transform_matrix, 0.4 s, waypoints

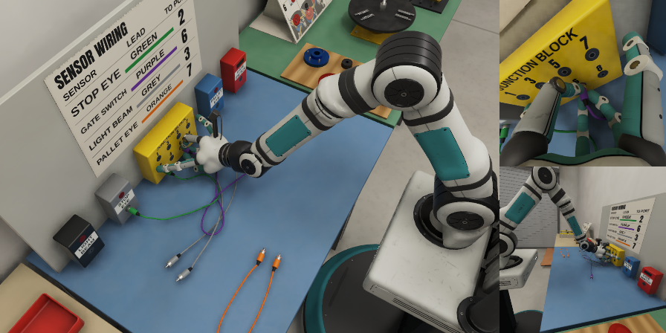R 713 108 49, 89 -1 -46, -46 -7 -89, 10, tips 0 -10 143, 90 -29 145, 8 12 145, -9 12 146, -95 -29 143. Base. Camera 207 618 958, 30 -49 -82, -86 -51 -1
matrix: 0.020 -0.456 0.890 0.713 -0.997 -0.072 -0.015 0.108 0.071 -0.887 -0.457 0.049; gripper: 0.010; thumb: 0.000 -0.010 0.143; index: 0.090 -0.029 0.145; middle: 0.008 0.012 0.145; ring: -0.009 0.012 0.146; little: -0.095 -0.029 0.143
base: 0.000 0.000 0.000

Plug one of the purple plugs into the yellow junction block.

matrix: 0.000 -0.460 0.888 0.714 -0.997 -0.066 -0.034 0.108 0.074 -0.886 -0.459 0.047; gripper: 0.000; thumb: 0.000 -0.001 0.137; index: 0.090 -0.030 0.145; middle: 0.001 0.002 0.139; ring: -0.001 0.001 0.138; little: -0.091 -0.030 0.144
